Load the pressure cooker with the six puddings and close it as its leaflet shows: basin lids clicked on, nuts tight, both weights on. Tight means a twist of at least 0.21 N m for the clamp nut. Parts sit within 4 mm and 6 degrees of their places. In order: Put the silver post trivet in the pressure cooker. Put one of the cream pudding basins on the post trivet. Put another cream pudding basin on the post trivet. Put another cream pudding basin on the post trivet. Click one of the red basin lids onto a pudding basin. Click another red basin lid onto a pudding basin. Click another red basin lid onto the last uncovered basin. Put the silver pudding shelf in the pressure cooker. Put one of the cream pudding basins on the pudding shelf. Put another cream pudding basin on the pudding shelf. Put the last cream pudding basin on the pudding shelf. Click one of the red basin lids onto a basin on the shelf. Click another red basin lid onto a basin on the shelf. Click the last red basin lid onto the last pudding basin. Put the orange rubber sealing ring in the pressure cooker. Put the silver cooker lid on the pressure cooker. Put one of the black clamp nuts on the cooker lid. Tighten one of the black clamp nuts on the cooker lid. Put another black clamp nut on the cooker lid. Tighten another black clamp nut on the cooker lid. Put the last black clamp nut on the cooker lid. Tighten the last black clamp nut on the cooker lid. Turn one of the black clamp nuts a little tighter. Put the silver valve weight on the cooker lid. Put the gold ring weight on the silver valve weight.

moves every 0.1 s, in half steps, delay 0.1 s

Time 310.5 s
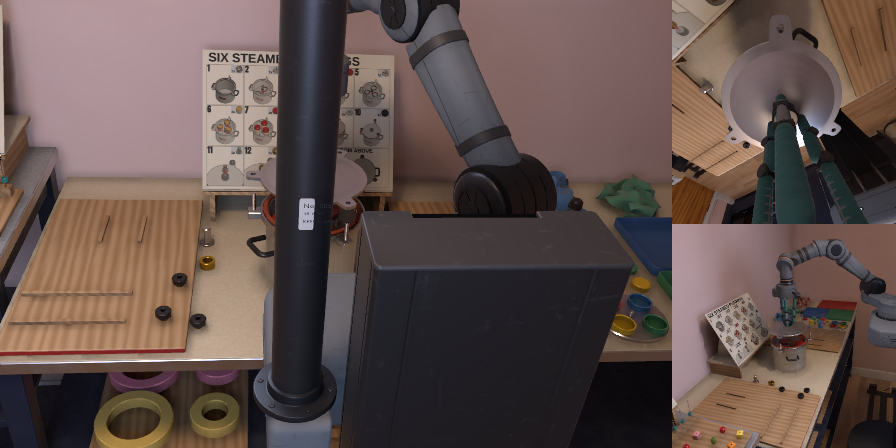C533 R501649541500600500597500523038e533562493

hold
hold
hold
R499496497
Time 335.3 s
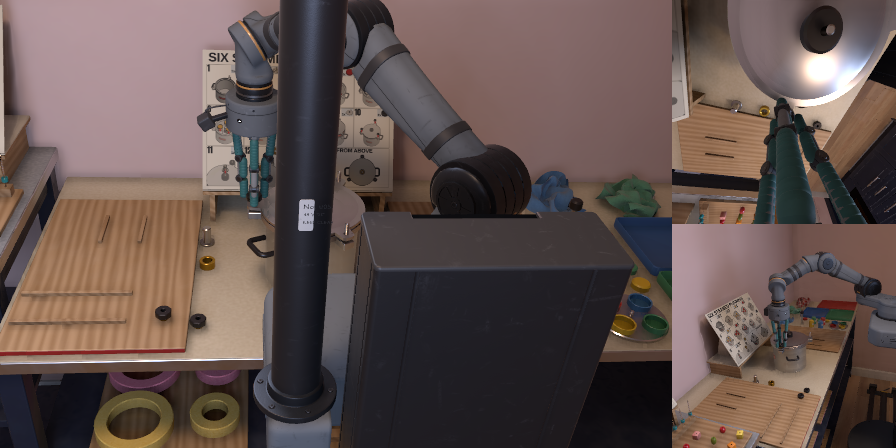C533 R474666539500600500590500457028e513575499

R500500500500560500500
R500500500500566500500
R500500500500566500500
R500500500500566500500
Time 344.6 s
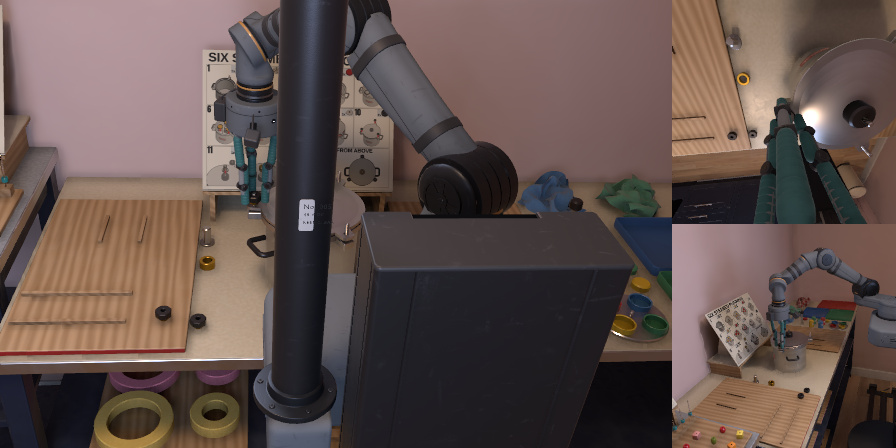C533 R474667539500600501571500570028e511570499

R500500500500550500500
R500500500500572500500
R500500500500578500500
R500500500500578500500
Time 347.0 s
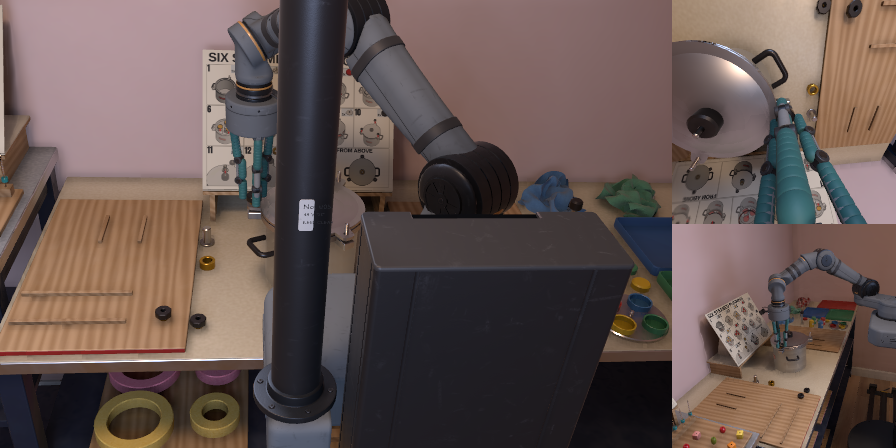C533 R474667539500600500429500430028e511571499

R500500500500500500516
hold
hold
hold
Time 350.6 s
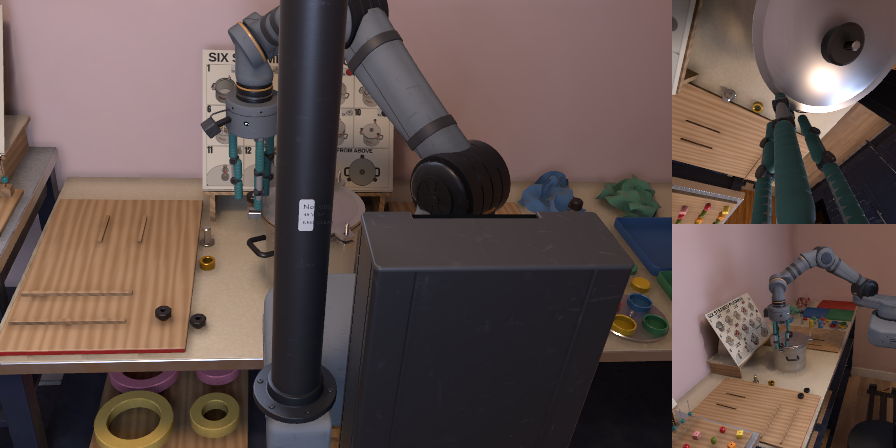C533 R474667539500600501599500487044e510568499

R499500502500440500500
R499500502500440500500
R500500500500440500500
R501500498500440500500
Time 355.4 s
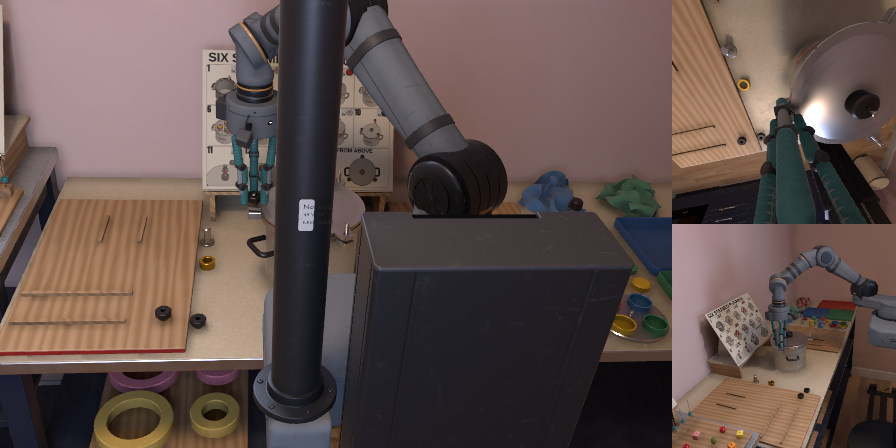C533 R474667539500600501582500557028e510567499

R500500500500500500516
hold
hold
hold
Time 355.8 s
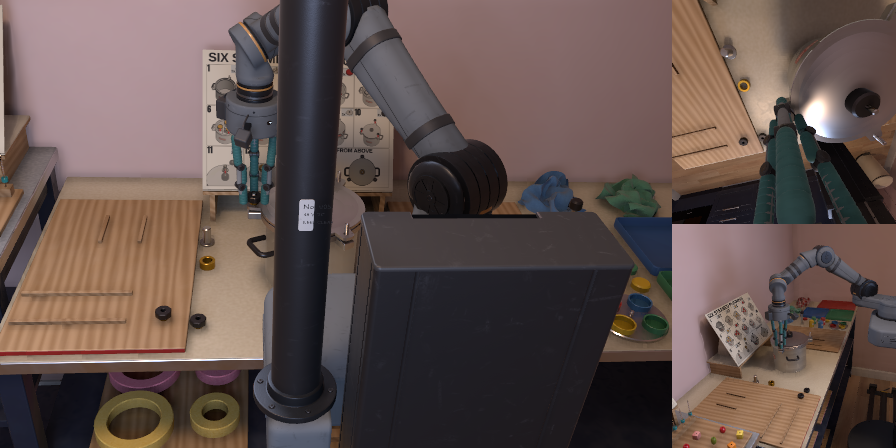C533 R474667539500600501582500557033e510567499

hold
hold
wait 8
R500500500500500500460
R500500500500500500460
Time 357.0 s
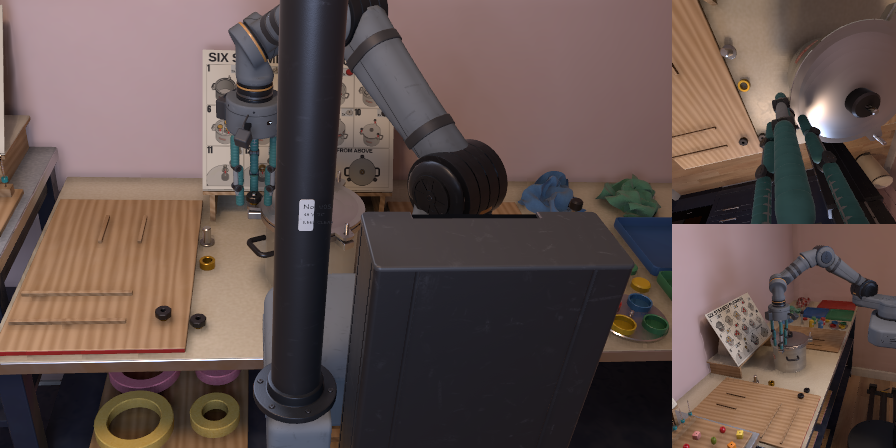C533 R474667539500600501582500557044e510567499

R500500500500500500460
R500500500500500500464
hold
hold
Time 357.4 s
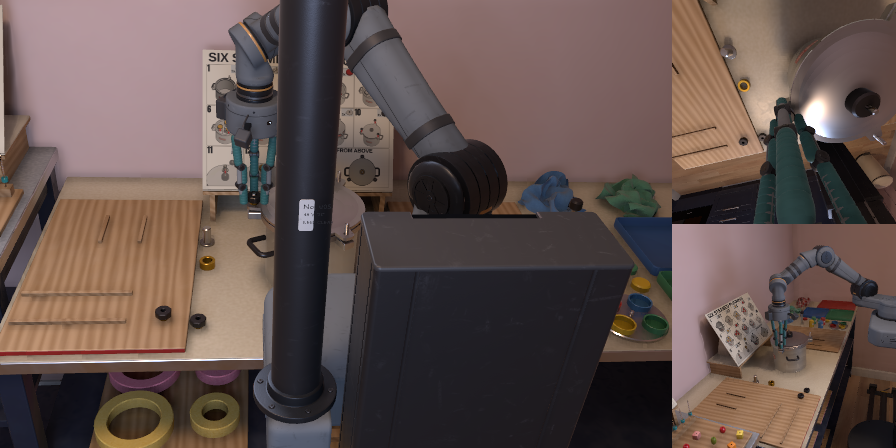C533 R474667539500600501582500557028e510567499

hold
hold
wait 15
R500500500500506500500
R500500500500520500500
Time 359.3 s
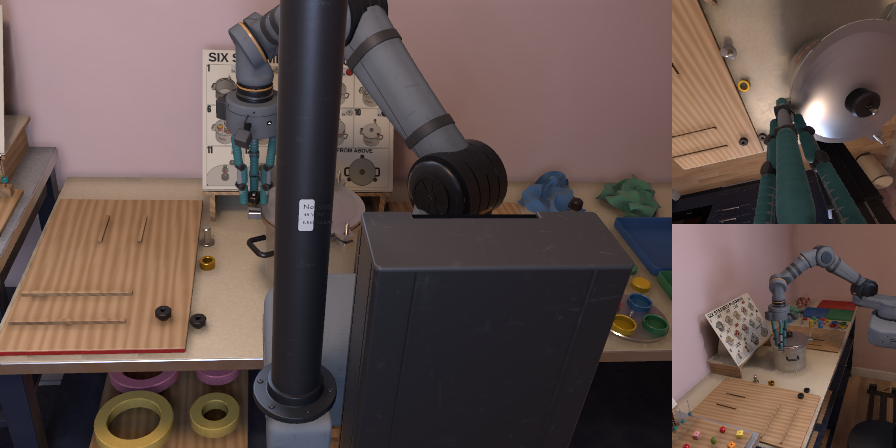C533 R474667539500600501582500557028e510567499

R500500500500528500500
R500500500500530500500
R500500500500530500500
R500500500499530502500
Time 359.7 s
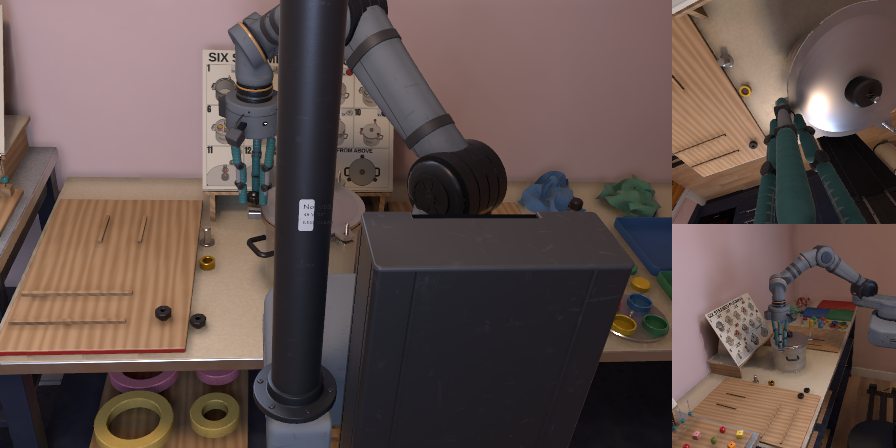C533 R474667539500600501591500541028e510567499

R500500500499530502500
R500500500500530500500
R500500500500530500500
R500500500499530502500
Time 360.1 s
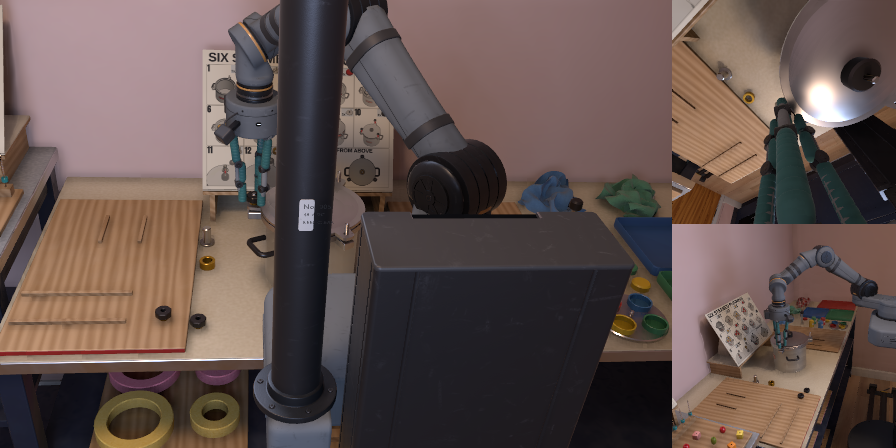C533 R474667539500600501598500518028e510567499

R500500500500530500500
R500500500500530500500
R500500500500530500500
R500500500500530500500
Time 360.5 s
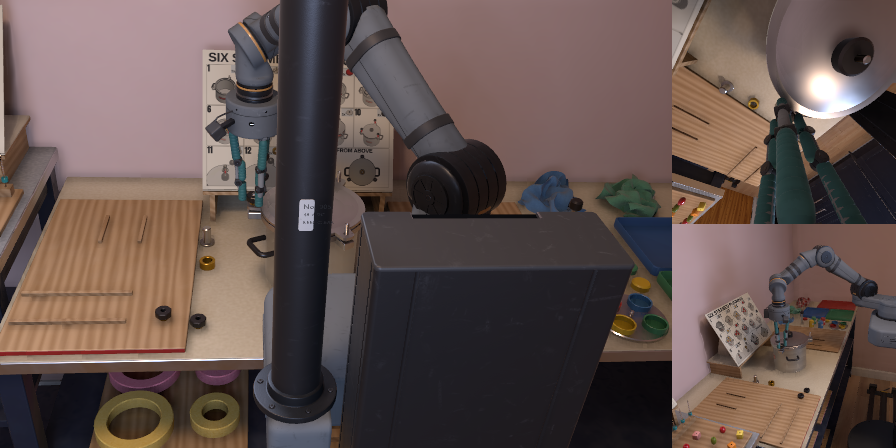C533 R474667539500600501600500495028e510567499

R500500500500530500500
R500500500499530502500
R500500500499530502500
R500500500500528500500
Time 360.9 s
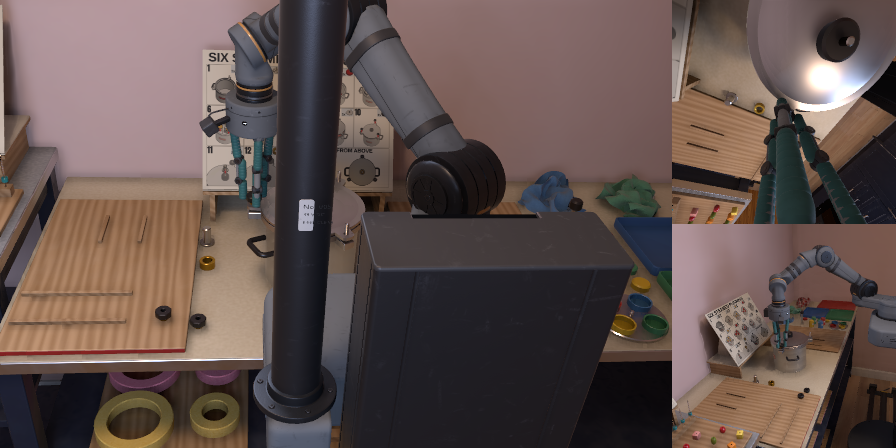C533 R474667539500600501596500472028e509567499

R500500500500522500500
hold
hold
hold
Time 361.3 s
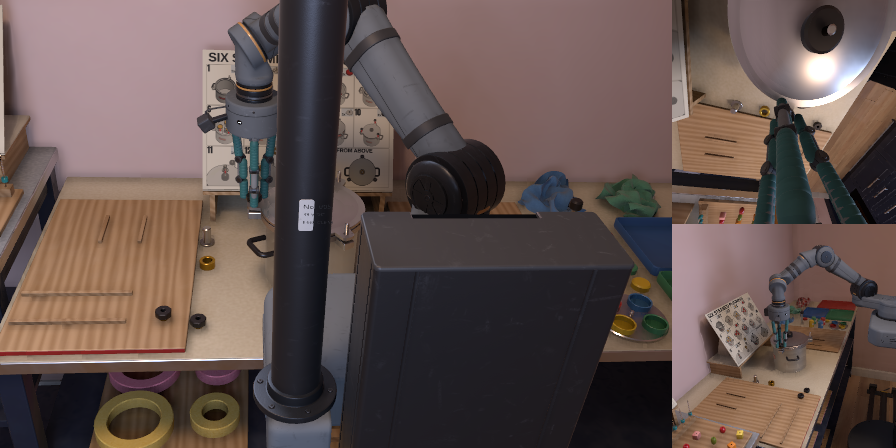C533 R474667539500600501590500457028e509567499

R500500500499518502500
R500500500499548502500
R500500500499568502500
R500500500499576502500
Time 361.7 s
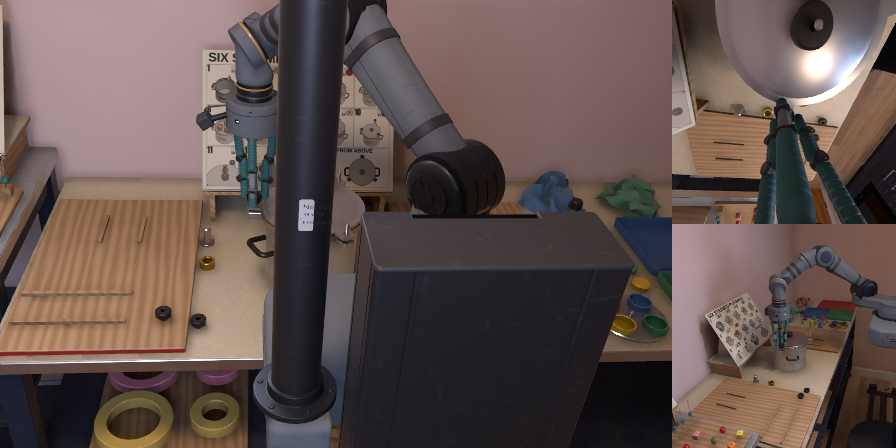C533 R474667539500600501582500442028e509567499

R500500500499576502500
R500500500499576502500
R500500500499576502500
R500500500499574502500
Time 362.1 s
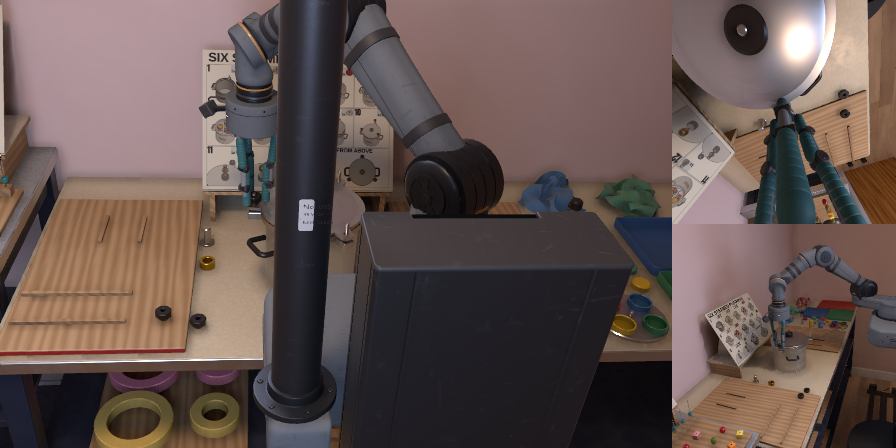C533 R474667539500600501536501407028e509567500

R500500500499574502500
R500500500499576502500
R500500500501576503500
R500500500501576503500
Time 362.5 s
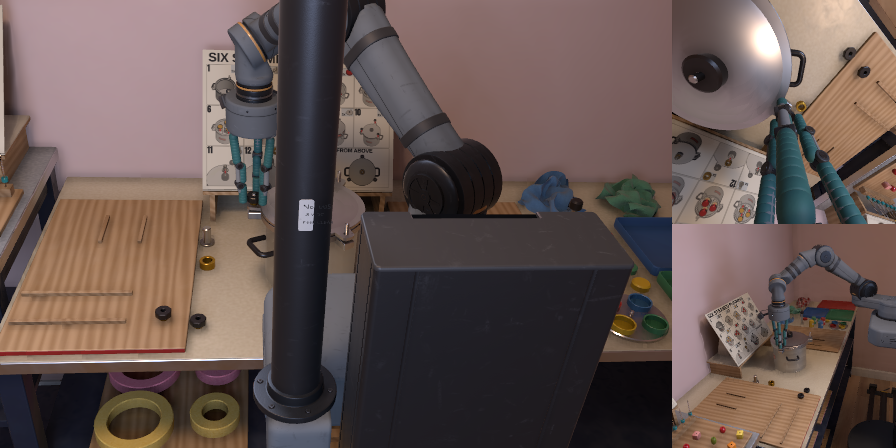C533 R474667539500600500479500402028e509567500

R500500500500558500500
R500500500500526500500
R500500500500506500500
hold
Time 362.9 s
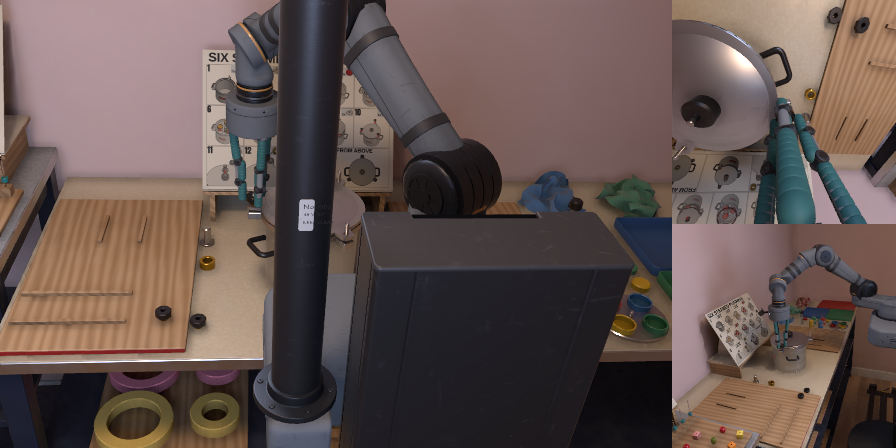C533 R474667539500600501442501418028e509566500

hold
R500500500500500500515
hold
hold
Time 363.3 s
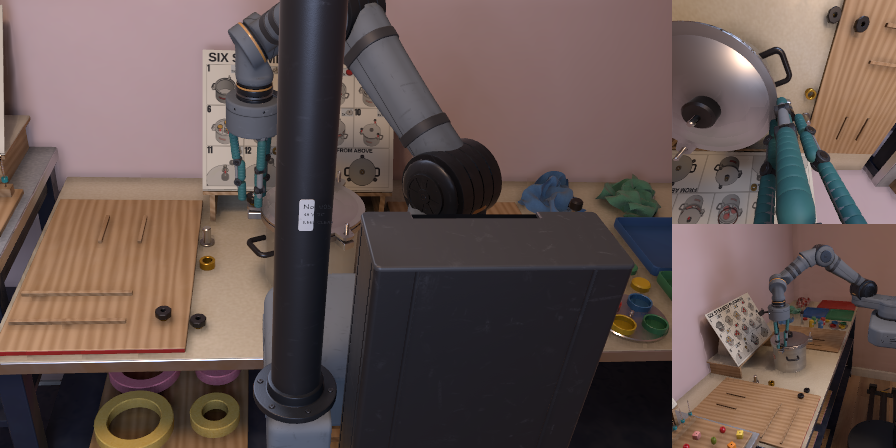C533 R474667539500600501442501419033e509566499

hold
hold
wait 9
R500500500500486500500
R500500500500462500500
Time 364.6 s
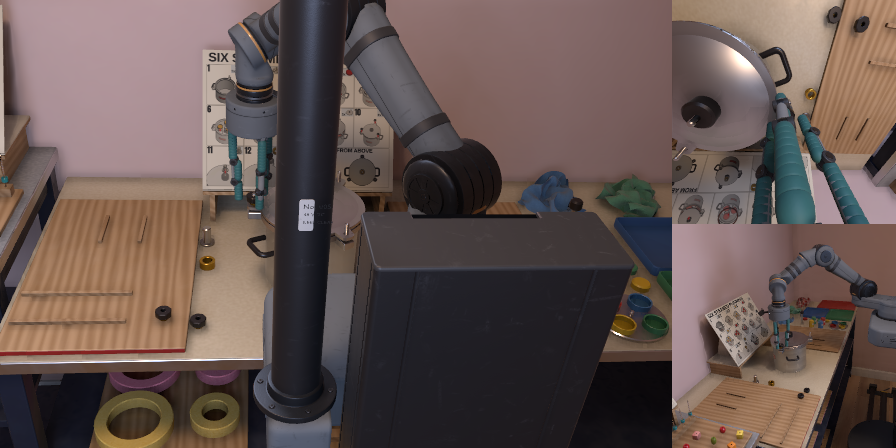C533 R474667539500600501442501419043e509566499

R500500500500444500500
R500500500500440500500
R500500500500440500500
R500500500500440500500
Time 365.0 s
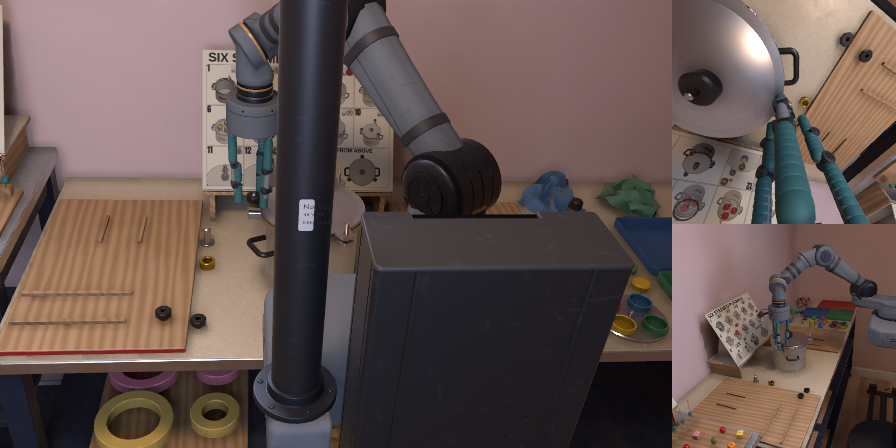C533 R474667539500600501475501403043e509566500

R500500500501440498500
R500500500501440498500
R500500500500440500500
R500500500500440500500
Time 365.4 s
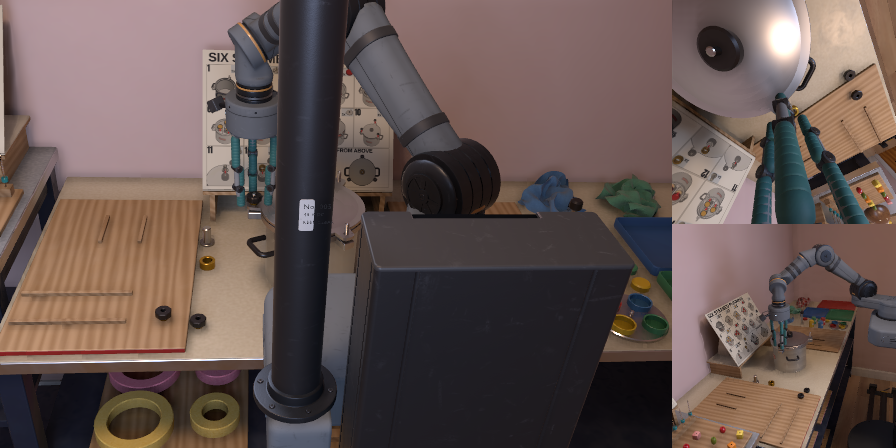C533 R474667539500600501522501402043e509566499

R500500500500440500500
R500500500500440500500
R500500500500440500500
R500500500500440500500
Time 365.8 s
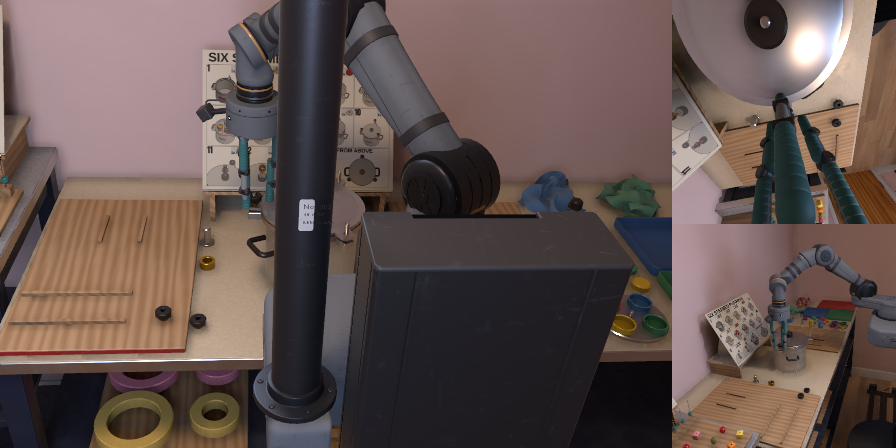C533 R474667539500600501563501422043e509566499

R500500500500440500500
R500500500500440500500
R500500500500440500500
R500500500501442498500
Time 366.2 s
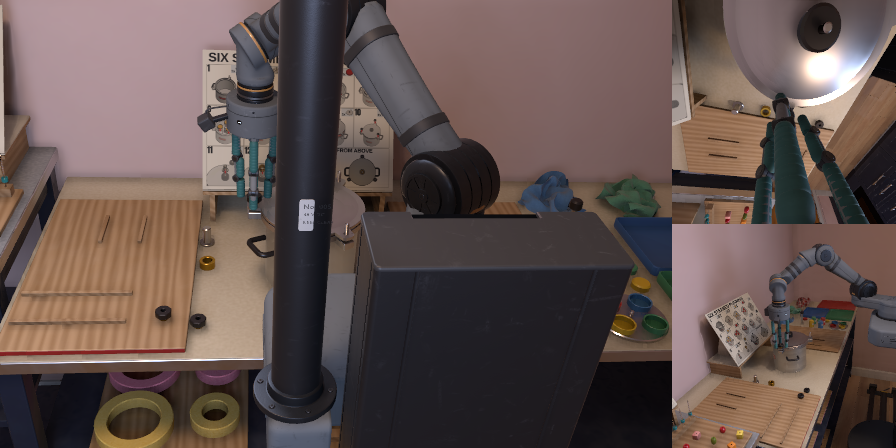C533 R474667539499600501591501459043e509566499

R500500500501442498500
R500500500500440500500
R500500500500440500500
R502500501500440500500
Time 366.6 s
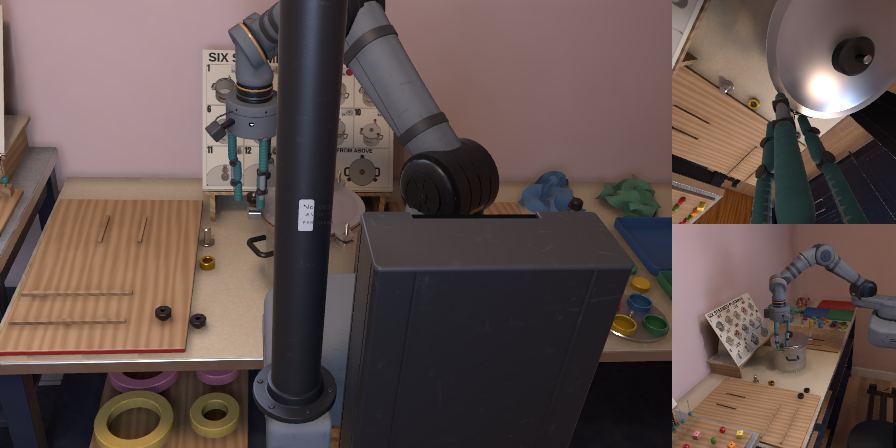C533 R474667539499600501600501504043e509565499

R499500502500440500500
R499500502500440500500
R500500500501440498500
R501500498501440498500
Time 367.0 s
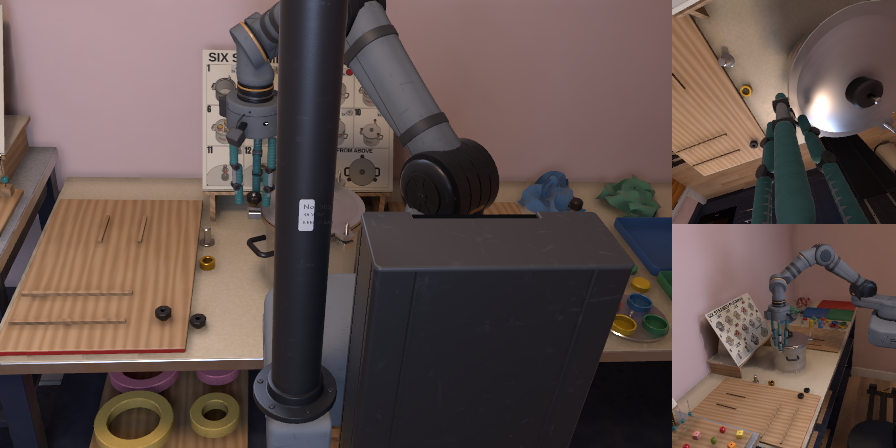C533 R474667539499600501587501549043e509565500

R501500498498440499500
R500500500498454499500
R499502502500478500500
hold
